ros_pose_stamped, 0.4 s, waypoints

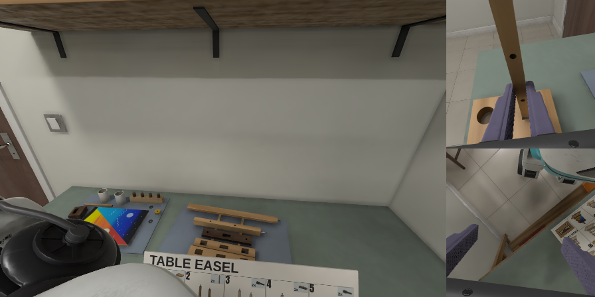R 252 -171 1222, 0 0 -100, 0 100 0, 128. L -200 644 929, -62 54 -57, 66 75 0, 17. Base. Head 55 25. Camera 123 76 1401, 52 74 -42, 82 -57 0
right_pose: {position: {x: 0.2525, y: -0.1706, z: 1.2222}, orientation: {x: 0.000, y: 1.000, z: 0.001, w: 0.000}}
right_gripper: {position: 0.1280}
left_pose: {position: {x: -0.1997, y: 0.6438, z: 0.9291}, orientation: {x: -0.312, y: -0.829, z: -0.162, w: 0.436}}
left_gripper: {position: 0.0171}
base: {forward: 0.0000, left: 0.0000, turn_left: 0.000}
head: {pan: 0.960, tilt: 0.436}

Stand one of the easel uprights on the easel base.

right_pose: {position: {x: 0.2528, y: -0.1710, z: 1.2221}, orientation: {x: 0.000, y: 1.000, z: 0.001, w: 0.000}}
left_pose: {position: {x: -0.1998, y: 0.6436, z: 0.9267}, orientation: {x: -0.311, y: -0.829, z: -0.162, w: 0.435}}
left_gripper: {position: 0.0000}
